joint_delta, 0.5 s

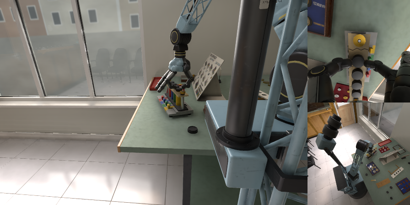R joints -23 26 12 116 -6 38 -70, 542 322 139, -1 3 -100, -31 95 3, 29, tips 0 -29 157, 30 120 161, 0 23 159, -30 120 161. Torso joints 530. Base. Camera -404 337 441, 92 13 -38, 12 -99 -5

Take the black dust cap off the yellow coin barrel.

R502497501499501504498484t500503500i500492505m500495499r500492505
